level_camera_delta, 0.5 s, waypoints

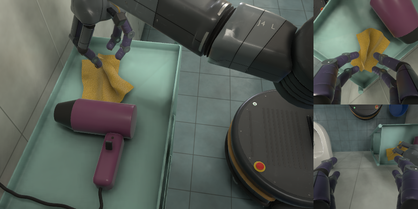R -86 255 729, 0 100 0, -15 0 -99, 151, tips 22 -87 176, 22 87 176, -22 87 176, -22 -87 176. L -132 469 503, -7 100 -6, -81 -9 -58, 37, tips 22 28 176, 22 -27 176, -22 -27 176, -22 28 176. Camera 1356, -1 81 59, 100 1 0

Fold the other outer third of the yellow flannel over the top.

R500500500 L490511518496476506501t500500500i500499500m500499500r500500500
